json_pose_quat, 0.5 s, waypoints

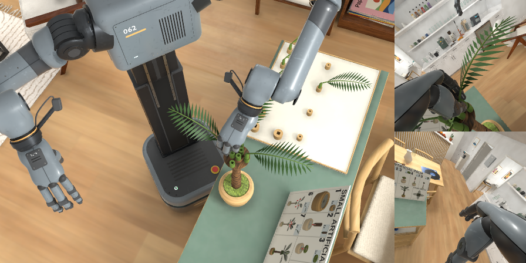R 424 -360 556, 0 0 -100, 100 0 0, 96, tips 17 -13 122, 29 106 123, 6 107 125, -18 107 121. L 456 52 408, -2 -10 -99, -55 83 -7, 0, tips 17 -39 123, 25 -59 124, 6 -52 124, -14 -43 56. Base. Camera 867 -143 1417, -43 12 -89, 42 90 -8
{"right": {"position": [0.424, -0.360, 0.556], "rotation": [0.000, -0.707, -0.707, 0.000], "gripper": 0.096, "thumb": [0.017, -0.013, 0.122], "index": [0.029, 0.106, 0.123], "middle": [0.006, 0.107, 0.125], "ring": [-0.018, 0.107, 0.121]}, "left": {"position": [0.456, 0.052, 0.408], "rotation": [0.025, 0.286, -0.957, 0.046], "gripper": 0.000, "thumb": [0.017, -0.039, 0.123], "index": [0.025, -0.059, 0.124], "middle": [0.006, -0.052, 0.124], "ring": [-0.014, -0.043, 0.056]}, "base": [0.000, 0.000, 0.000]}

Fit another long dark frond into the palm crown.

{"right": {"position": [0.424, -0.361, 0.556]}, "left": {"position": [0.456, 0.052, 0.404], "thumb": [0.018, -0.050, 0.120], "index": [0.024, -0.050, 0.121], "middle": [0.006, -0.051, 0.123]}}
